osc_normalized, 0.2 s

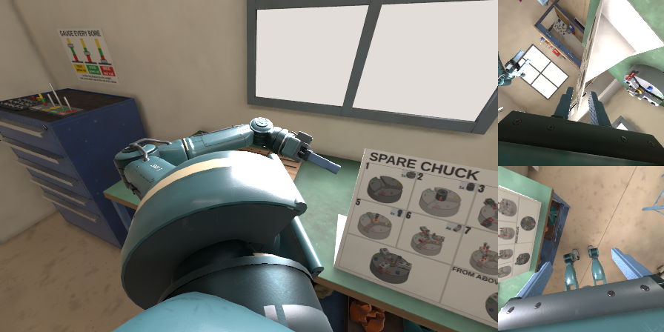R 475 -74 332, 0 0 -100, 0 -100 0, 110. L 317 441 217, 73 -65 -23, 49 72 -49, 30. Base. Head 80 34. Camera 45 87 488, 15 82 -56, 98 -18 0

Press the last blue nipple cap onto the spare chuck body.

[0.000, 0.000, 0.000, 0.000, 0.000, 0.000, -1.00, -0.019, 0.012, 0.020, 0.000, 0.000, 0.000, 0.46, 0.000, 0.000, 0.000, 0.000, 0.000]
